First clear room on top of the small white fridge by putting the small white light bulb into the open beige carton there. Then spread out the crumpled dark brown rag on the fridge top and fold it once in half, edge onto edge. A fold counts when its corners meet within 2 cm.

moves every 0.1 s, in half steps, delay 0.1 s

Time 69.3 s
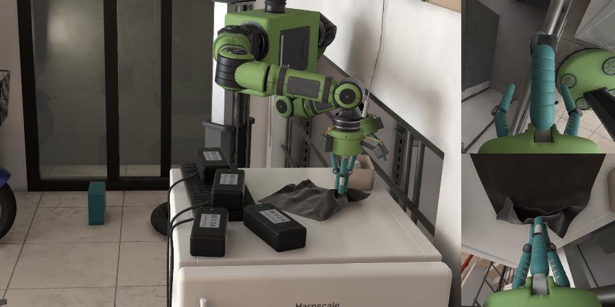C518 R568651662500600500511500599004e503588687 L618683807537588470437500422102e554654876

hold
hold
hold
hold
hold
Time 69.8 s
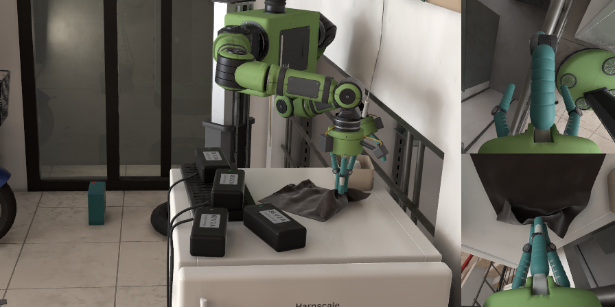C518 R568651662500600500510500599004e503588687 L618683807537588470437500422102e554654876

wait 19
R485496510496488495500
R470494523493474492500
R457490532488462487500
R452490536488458487500
R457490537489460489500
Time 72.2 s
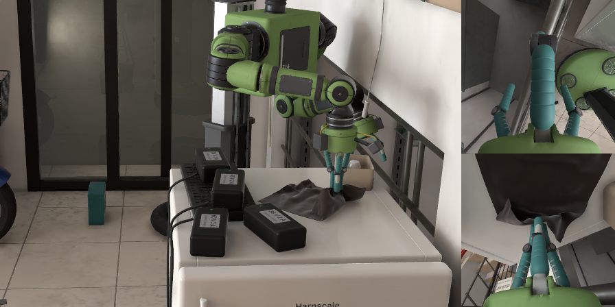C518 R564650664503600496499504600004e496587688 L618683807537588470437500422102e554654876

R461492533490464491500
R473496524493474494500
R486498512
hold
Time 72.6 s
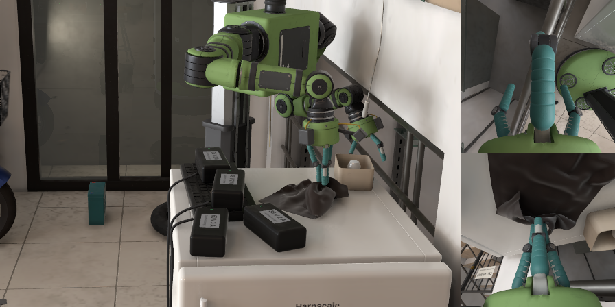C518 R558649670510599491479511597004e484587690 L618683807537588470437500422102e554654876

hold
hold
hold
hold
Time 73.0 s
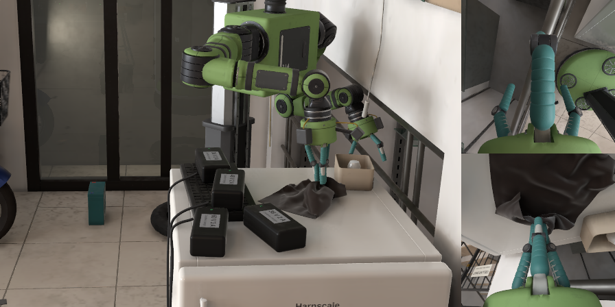C518 R557649670511599492477511597004e483587690 L618683807537588470437500422102e554654876

hold
R500500500
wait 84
R511510500496500495500
R521520498491500488500
R530530499488500486500
R532528498487500484500
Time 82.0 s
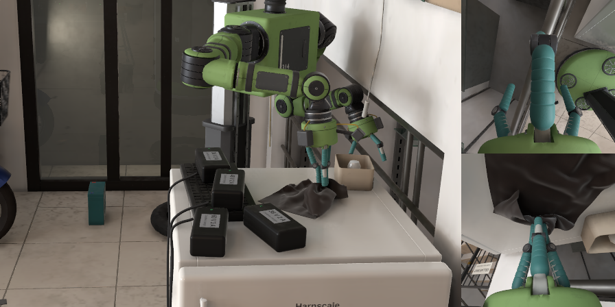C518 R559651670514598489477514596004e483588690 L618683807537588470437500422102e554654876

R523520499
R513510499
hold
hold
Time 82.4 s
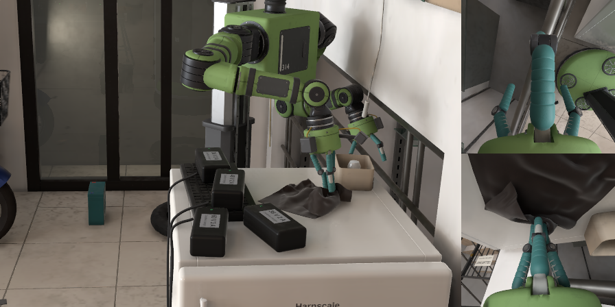C518 R563654670520597484478520596004e483589690 L618683807537588470437500422102e554654876

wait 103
R509494486506510504500
R519490473513522510500
R529488460519530514500
R535494458520532518500
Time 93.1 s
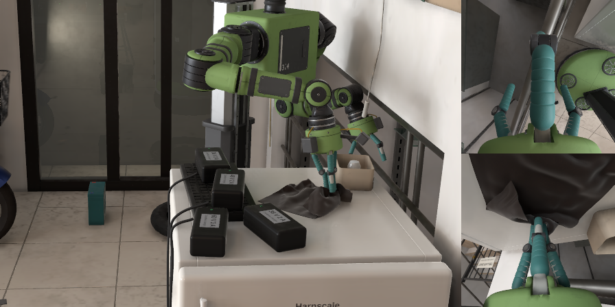C518 R563653668518597486482517597004e485589689 L618683808537588470437500422102e554654876

R537500459517532517500
R538504461515530516500
R536508462512528514500
R533508465512524513500
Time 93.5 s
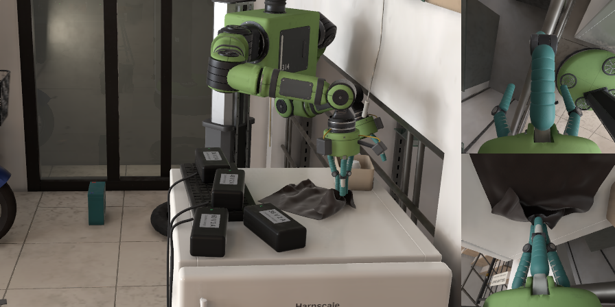C518 R570653661505600496501504600004e504589687 L618683807537588470437500422102e554654876

R523506476507518508500
hold
hold
hold
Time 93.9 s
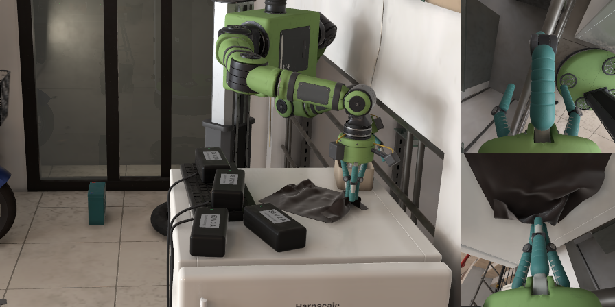C518 R574654657500600500511500599004e511590688 L618683807537588470437500422102e554654876

hold
hold
hold
hold
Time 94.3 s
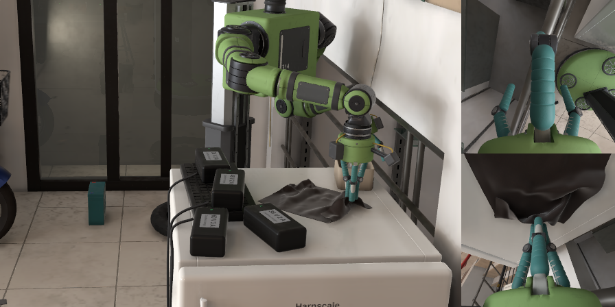C518 R574654657500600500511500599004e511590688 L618683807537588470437500422102e554654876

R504500490503520503500
R509500479507540506500
R513504469510554509500
R511510468509552507500
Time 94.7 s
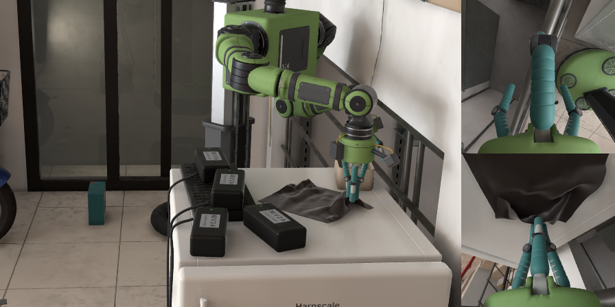C518 R574653656499600502519499598004e514590688 L618683808537588470437500422102e554654876

R506522472511526500500
R503530481511496489500
R508530493504466488500
R517524504494450491500
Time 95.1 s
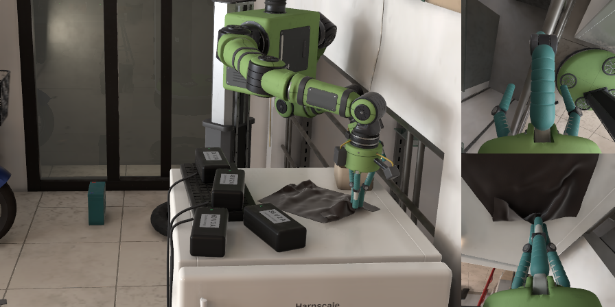C518 R576657651500600509536491593004e522593690 L618683807537588470437500422102e554654876

R527514513484442498500
R529510519481442501500
R520506513486458501500
hold
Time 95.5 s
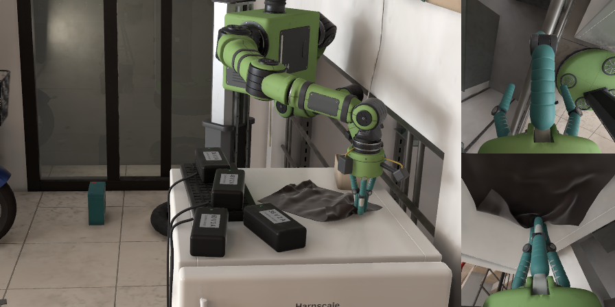C518 R579660652500600503508497600004e522594690 L618683807537588470437500422102e554654876

hold
R500500500
hold
hold
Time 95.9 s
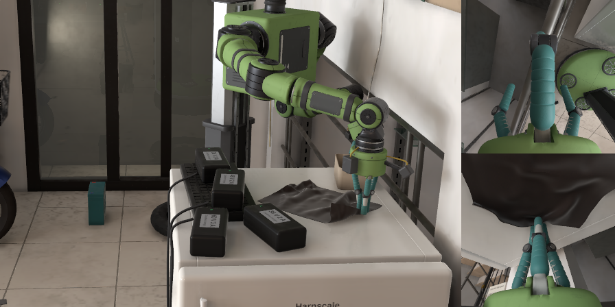C518 R580660653500600500499500600004e522593690 L618683807537588470437500422102e554654876

hold
hold
hold
hold
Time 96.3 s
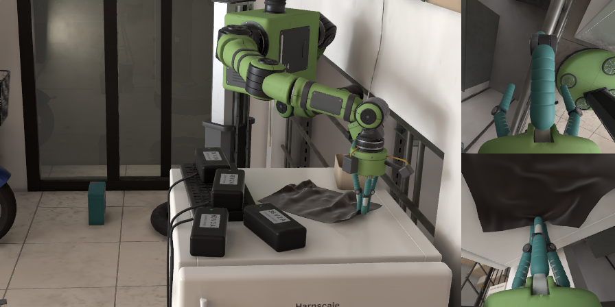C518 R580660653500600500499500600004e522593690 L618683807537588470437500422102e554654876

hold
hold
hold
hold
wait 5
